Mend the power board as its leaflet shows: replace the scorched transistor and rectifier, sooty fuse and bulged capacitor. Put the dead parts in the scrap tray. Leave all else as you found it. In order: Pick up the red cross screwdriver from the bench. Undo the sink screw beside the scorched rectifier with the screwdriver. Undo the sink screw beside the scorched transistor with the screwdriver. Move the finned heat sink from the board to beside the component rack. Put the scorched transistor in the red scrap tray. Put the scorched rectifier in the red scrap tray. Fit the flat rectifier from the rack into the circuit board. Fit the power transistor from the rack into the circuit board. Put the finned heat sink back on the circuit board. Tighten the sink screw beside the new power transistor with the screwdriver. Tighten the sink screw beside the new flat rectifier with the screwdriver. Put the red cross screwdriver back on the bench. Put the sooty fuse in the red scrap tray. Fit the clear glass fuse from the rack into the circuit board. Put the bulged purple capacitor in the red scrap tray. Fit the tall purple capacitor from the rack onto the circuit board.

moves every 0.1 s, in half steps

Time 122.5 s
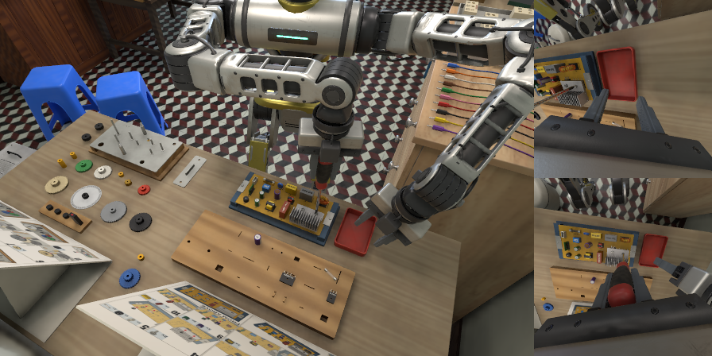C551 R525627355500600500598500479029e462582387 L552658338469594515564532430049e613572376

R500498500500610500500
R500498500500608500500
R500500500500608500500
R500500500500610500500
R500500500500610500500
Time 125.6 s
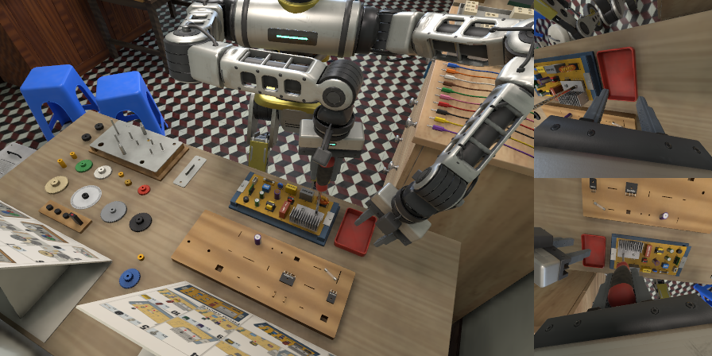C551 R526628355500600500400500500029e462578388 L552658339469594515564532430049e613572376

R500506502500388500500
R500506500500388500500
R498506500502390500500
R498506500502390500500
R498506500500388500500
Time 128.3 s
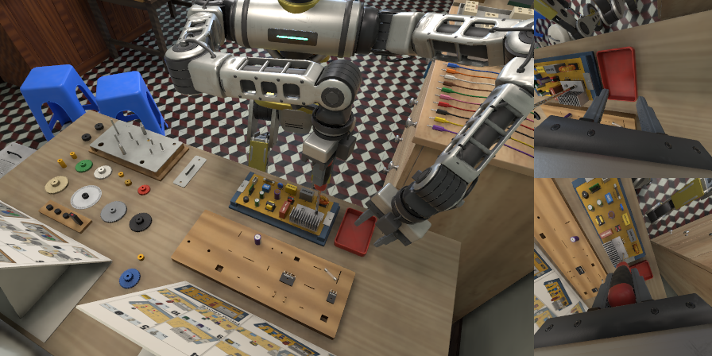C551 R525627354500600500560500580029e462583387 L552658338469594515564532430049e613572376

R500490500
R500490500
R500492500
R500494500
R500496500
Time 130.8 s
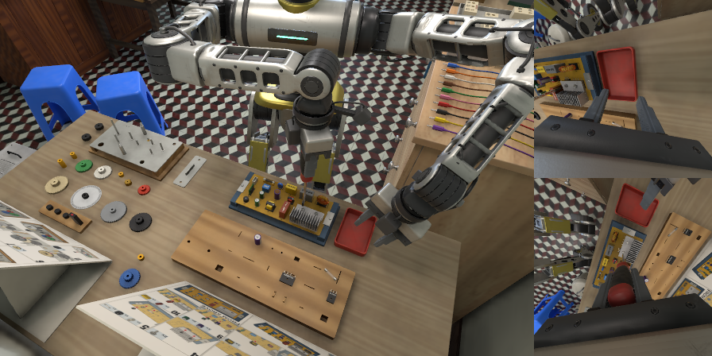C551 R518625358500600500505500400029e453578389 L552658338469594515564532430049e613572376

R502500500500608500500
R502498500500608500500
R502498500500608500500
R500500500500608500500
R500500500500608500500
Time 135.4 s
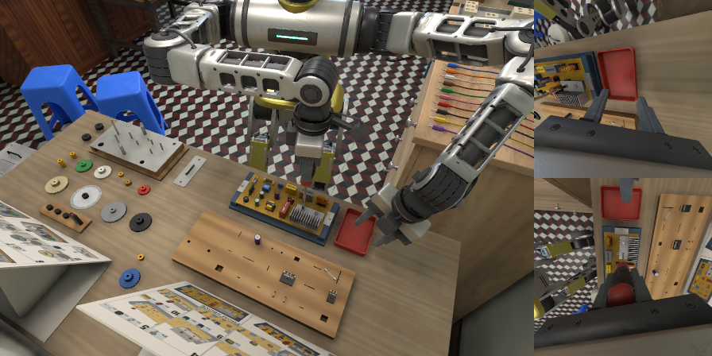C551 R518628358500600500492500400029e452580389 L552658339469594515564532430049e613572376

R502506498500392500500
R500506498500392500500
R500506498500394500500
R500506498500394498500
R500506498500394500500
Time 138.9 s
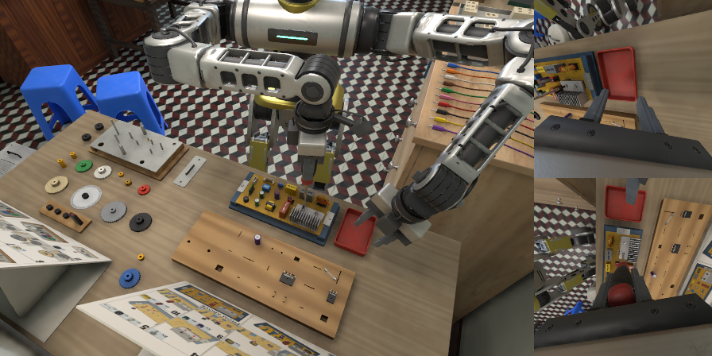C551 R518627358500600500489500401029e453578389 L552658338469594515564532430049e613572376

R500500500500608500500
R500500500500610500500
R500500500500610500500
R500500498500610500500
R502500500500610500500
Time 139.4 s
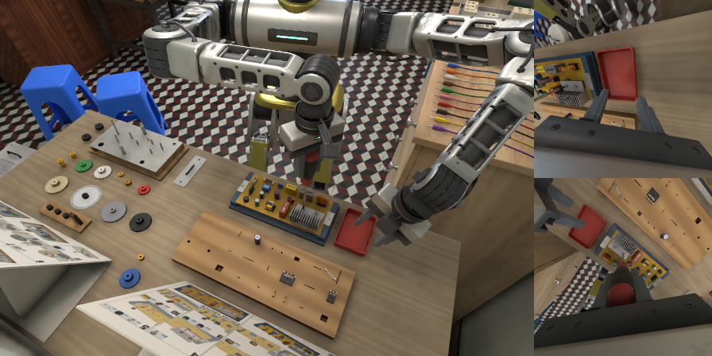C551 R518627358500600500406500467029e453576389 L552658338469594515564532430049e613572376

R502500500500610500500
R500500500500606500500e504480504
R500498500500598500500
R500500500500582500500
R500504500500548500500
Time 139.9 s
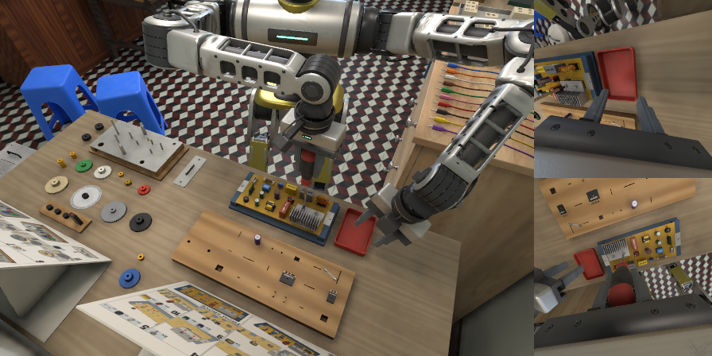C551 R518627358500600500413500550029e453572390 L552658338469594515564532430049e613572376

R498508500
R500508500500504500500
R500506498
R500504498500500500500
hold
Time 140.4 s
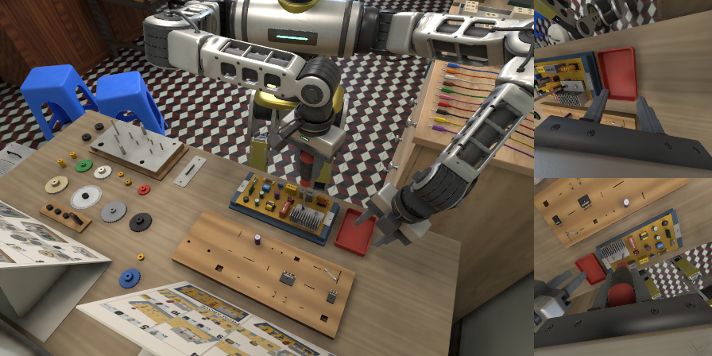C551 R518628358500600500422500562029e454572390 L552658339469594515564532430049e613572376

hold
R500504500498464500500
R500504500500428500500
R500504498500406500500
R500506498500396498500
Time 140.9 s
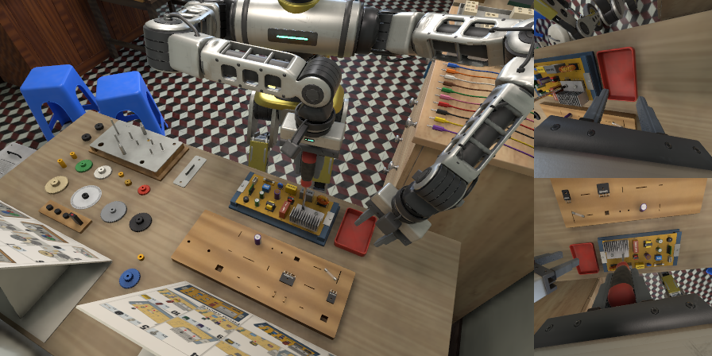C551 R518628358499600500403499523029e454574390 L552658339469594515564532430049e613572376

R500506500500390498500
R500506500500388498500
R500506500500388498500
R500506500500390498500
R500506500500390498500
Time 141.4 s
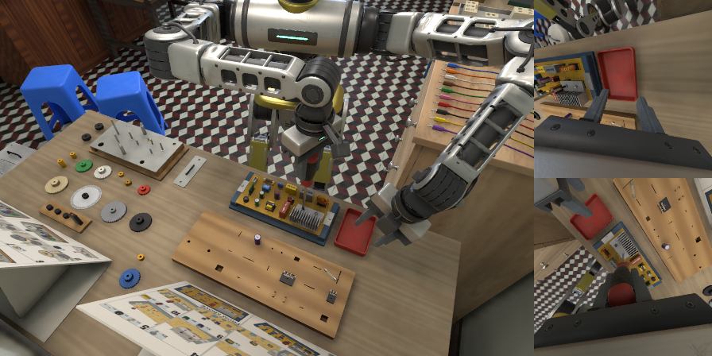C551 R518628358500600500429500430029e453577389 L552658339469594515564532430049e613572376

R500506500500388498500
R500506500500388498500
R500506500500388498500
R500506500500388498500
R500506500500388500500
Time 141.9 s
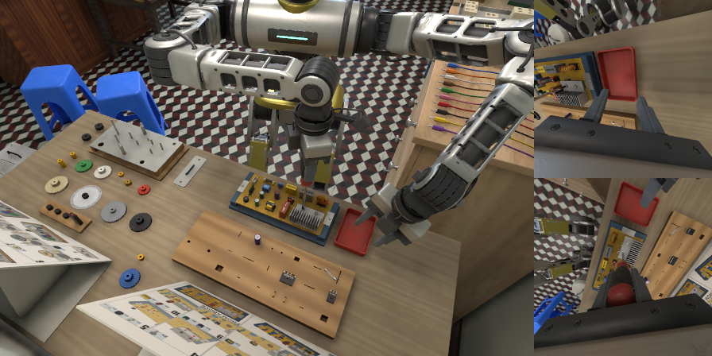C551 R518628358500600500523500403029e453580388 L552658339469594515564532430049e613572376

R500506498500388500500
R500506498500388500500
R500506498500390498500
R500506498500390498500
R502506500500388500500
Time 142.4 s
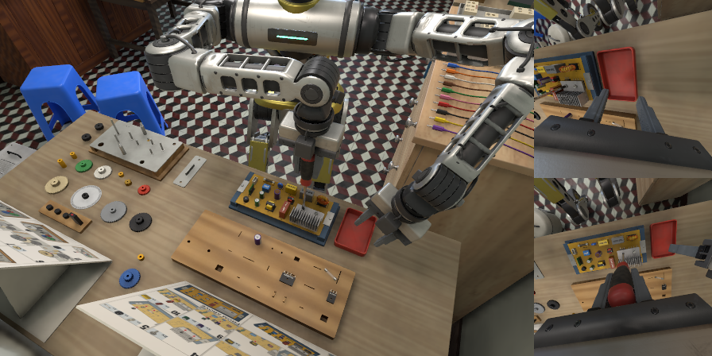C551 R518628358500600500595500469029e453582388 L552658339469594515564532430049e613572376

R502506500500388500500
R500506500500388500500
R500506500502390498500
R500506498502400500500
R500506500500416500500
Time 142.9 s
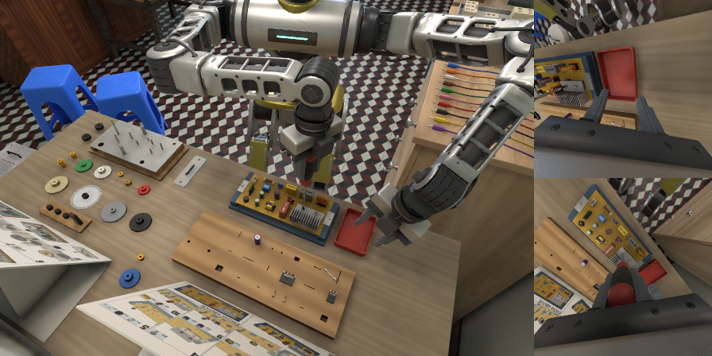C551 R518628358500600500578500563029e453583388 L552658339469594515564532430049e613572376

R500506500500448500500
hold
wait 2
R500502500
R500498500
R500494500
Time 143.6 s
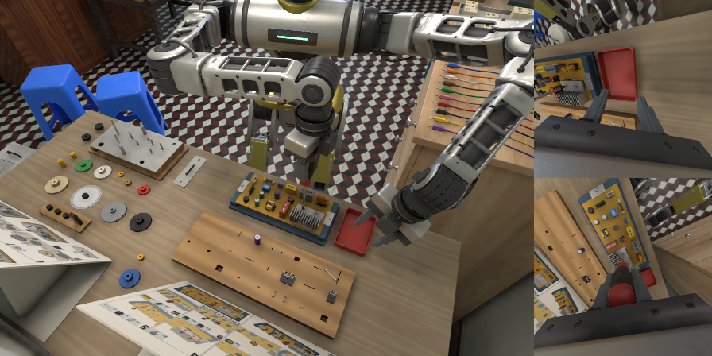C551 R518628358500600500562500578029e453584388 L552658338469594515564532430049e613572376

R500492500500504500500
R500494500500534500500
R500498500500566500500
R500500500500590500500
R500500500500604500500
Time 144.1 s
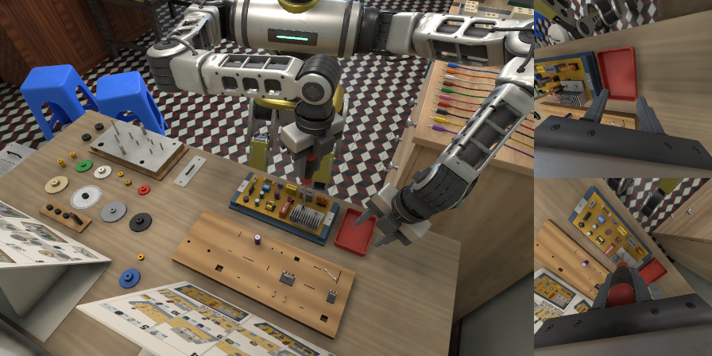C551 R518627358500600500589500545029e453582388 L552658338469594515564532430049e613572376

R498500500500608500500
R498500500500608500500
R500500500500610500500
R502500500498610500500
R500500500498610500500
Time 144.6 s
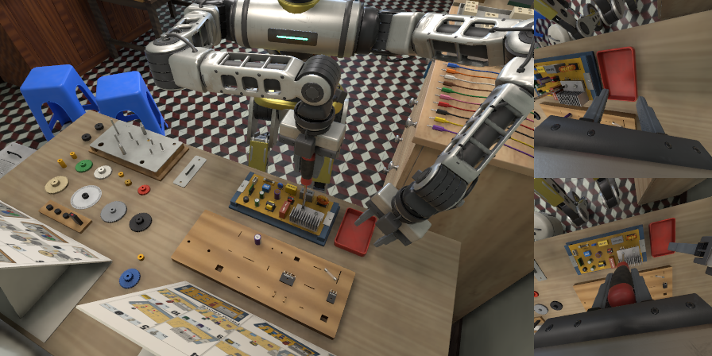C551 R518627358500600500585500448029e453581388 L552658338469594515564532430049e613572376

R500500502500610500500
R500500502500608498500
R502500500500608500500
R500498500500610500500
R500498500500610500500
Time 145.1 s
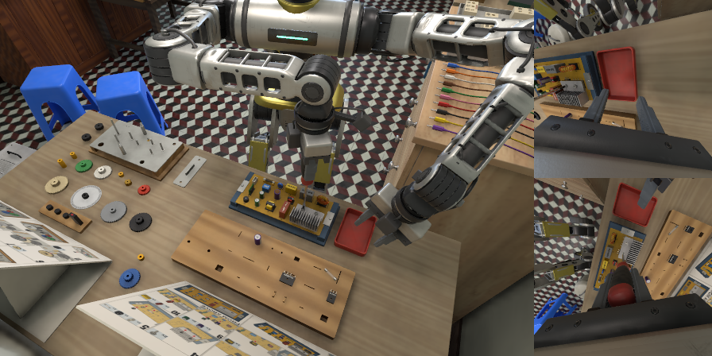C551 R518627358500600500500500400029e453579389 L552658338469594515564532430049e613572376

R500498500500610500500e500482504
R502500500500610500500
R502500500500608500500
R500500498500608500500
R498498498500610500500
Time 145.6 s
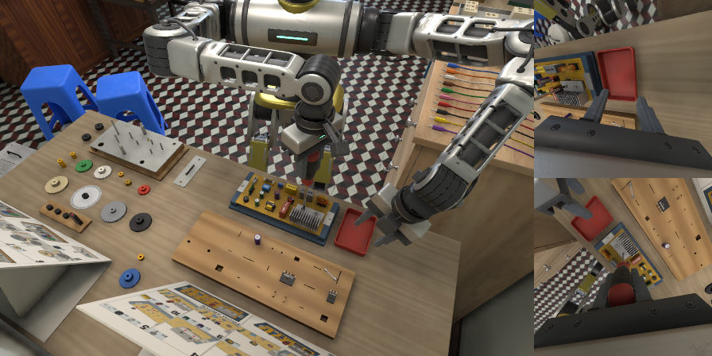C551 R518627358500600500415500448029e453575389 L552658338469594515564532430049e613572376

R500498500500610500500
R500500500500610500500
R500500500500608500500
R500500500500598500500
R500500500500582500500
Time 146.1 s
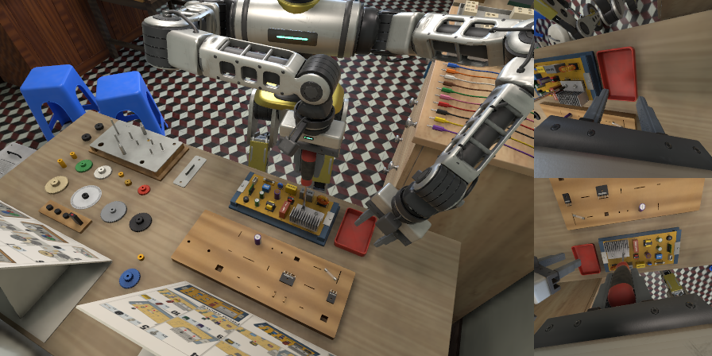C551 R518627358500600500410500543029e453572390 L552658338469594515564532430049e613572376

R500504500500548500500
R502506500500516500500
R502508500
R500510498500500500500
hold
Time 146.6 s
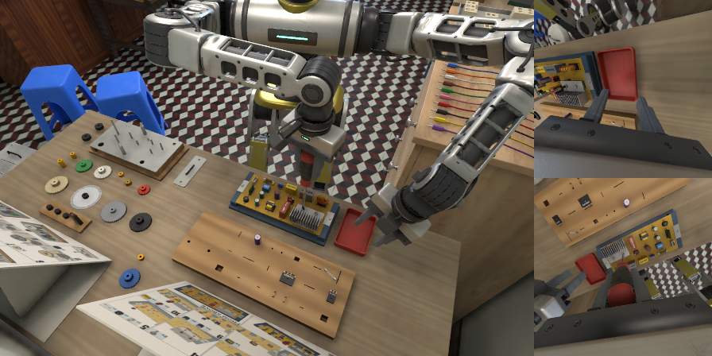C551 R518628358500600500421499562029e454571390 L552658339469594515564532430049e613572376

hold
hold
R500508500498466500500
R500508500498430500500
R500508500500406498500
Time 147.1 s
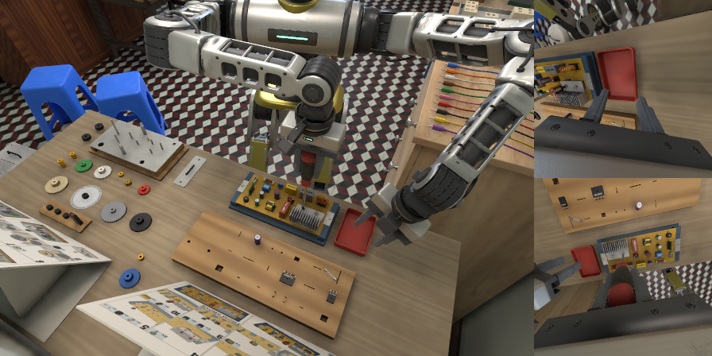C551 R518628358499600500406500533029e454572390 L552658339469594515564532430049e613572376

R500508498500394498500
R500508498500390498500
R500508500500388500500
R500506500500388498500
R500506500500388498500
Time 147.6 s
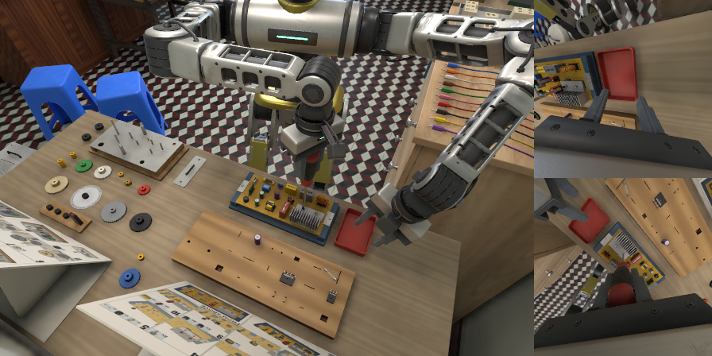C551 R518628358499600500416500445029e453576389 L552658339469594515564532430049e613572376

R500506500500388498500
R500508500500388498500
R500508500500388498500
R500508498500388498500
R500506498500388498500
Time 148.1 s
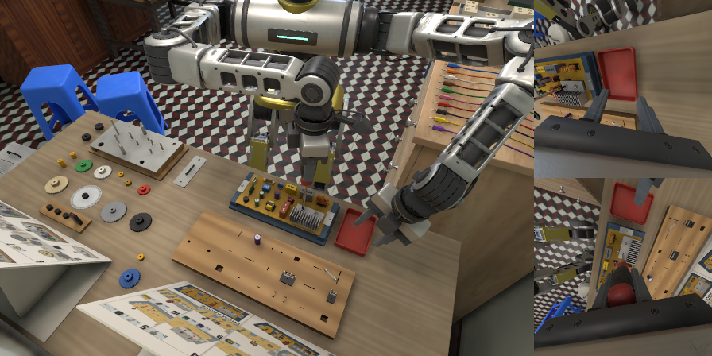C551 R518628358500600500514500401029e453579389 L552658339469594515564532430049e613572376

R500506498500390500500
R500506498500390500500
R500506498500388498500
R500506498500388498500
R500506498500388500500
